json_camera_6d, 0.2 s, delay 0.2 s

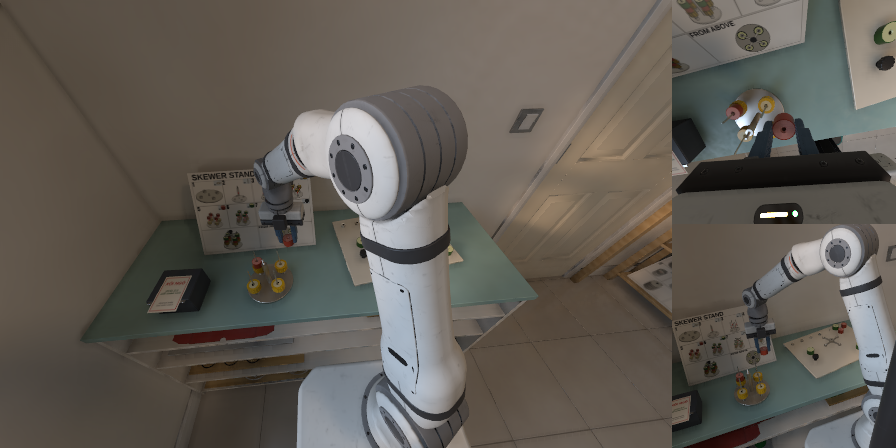R -143 42 667, 1 73 69, 100 1 -2, 30. Base. Camera 671, 0 -73 -69
{"arm": {"position": [-0.143, 0.042, 0.667], "rotation": [0.018, -0.688, 0.725, 1.000, 0.008, -0.018], "gripper": 0.030}, "base": [0.000, 0.000, 0.000]}

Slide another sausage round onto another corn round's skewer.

{"arm": {"position": [-0.186, 0.057, 0.678], "rotation": [0.019, -0.688, 0.725, 1.000, 0.014, -0.013], "gripper": 0.000}, "base": [0.000, 0.000, 0.000]}
